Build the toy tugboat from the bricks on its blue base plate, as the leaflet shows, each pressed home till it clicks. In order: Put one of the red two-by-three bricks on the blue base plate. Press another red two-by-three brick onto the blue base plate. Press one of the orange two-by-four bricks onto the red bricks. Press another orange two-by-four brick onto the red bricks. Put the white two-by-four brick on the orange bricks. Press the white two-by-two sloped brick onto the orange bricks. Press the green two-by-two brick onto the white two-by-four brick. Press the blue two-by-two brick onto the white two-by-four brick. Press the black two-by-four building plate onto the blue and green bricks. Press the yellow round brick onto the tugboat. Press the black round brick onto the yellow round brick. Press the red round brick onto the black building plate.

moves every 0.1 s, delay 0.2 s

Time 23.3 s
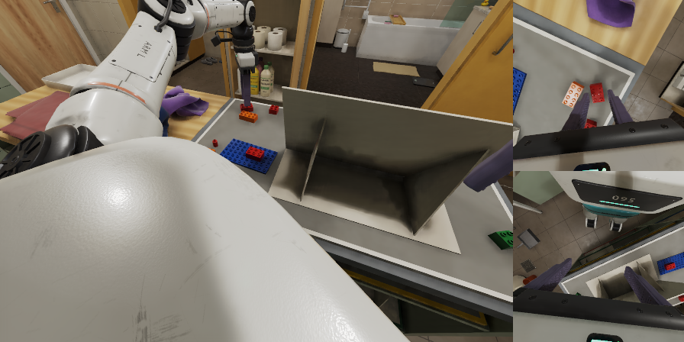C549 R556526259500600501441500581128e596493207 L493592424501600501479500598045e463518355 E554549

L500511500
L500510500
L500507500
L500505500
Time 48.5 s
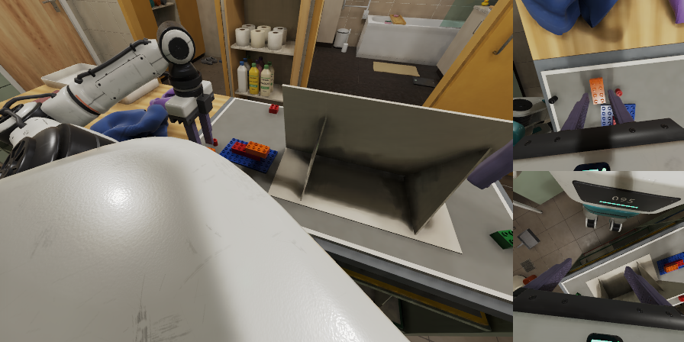C549 R556525259500600501441500581128e596493207 L465593357501600500532500595047e403551323 E554549

L500507500
L500505500
hold
hold
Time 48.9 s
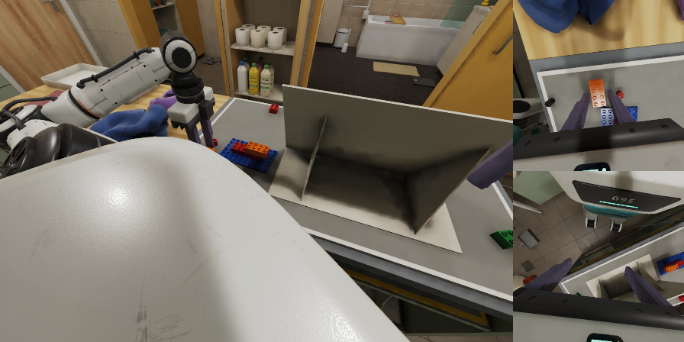C549 R556525259500600501441500581128e596493207 L465596357501600500532500595047e402551322 E554549

L500500500500500500460
L500500500500500500460
L500500500500500500460
L500500500500500500462
hold
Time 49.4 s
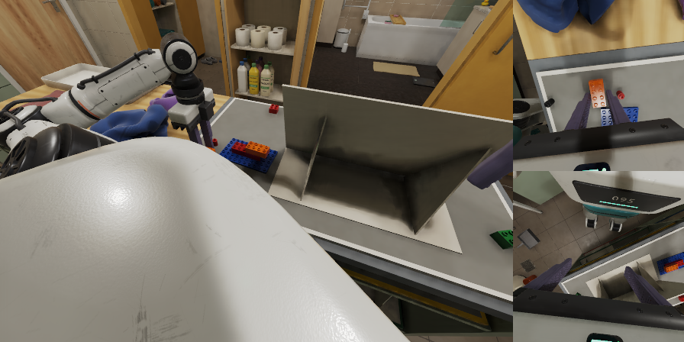C549 R556525259500600501441500581128e596493207 L465597357501600500532500595031e402552322 E554549

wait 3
L500497500
L501494500
L501489499
L501483499
L503478501
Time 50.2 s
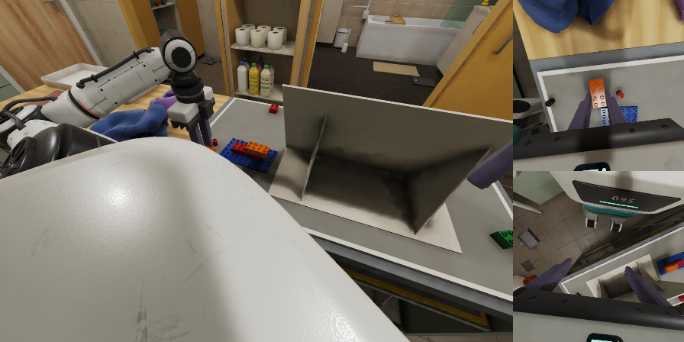C549 R556525259500600501441500581128e596493207 L465595357501600500532500595031e403551323 E554549

L508477502500501500500
L518484503500503500500
L526493504500504500500
L529499504500504500500
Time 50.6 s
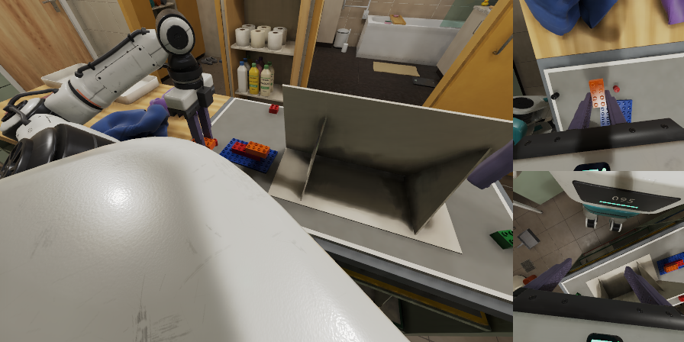C549 R556525259500600501441500581128e596493207 L468586358501600501533499594031e407548329 E554549

L530500504500504500500
L530501504500504499500
L529502504500504499500
L524505503500503499500
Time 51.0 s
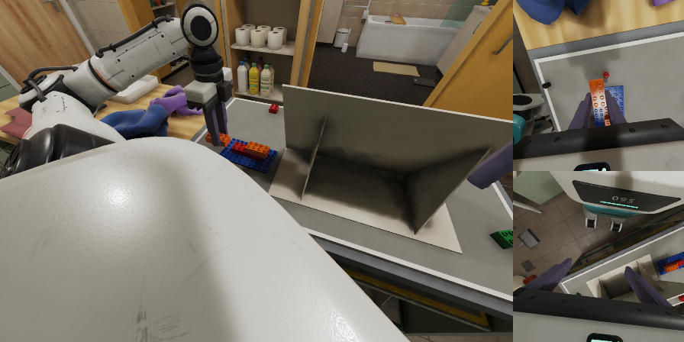C549 R556525259500600501441500581128e596493207 L479585359500600500538500593031e412542336 E554549

L517507501
L510507499
L505505499
hold
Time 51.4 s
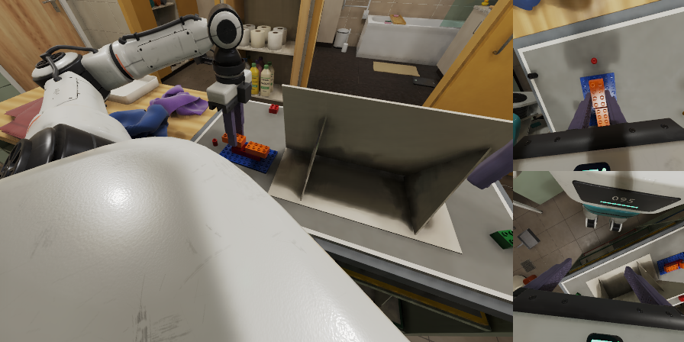C549 R556525259500600501441500581128e596493207 L489588360501600500542500591031e419536342 E554549

hold
L500500500
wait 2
L501501499
L503502498
hold
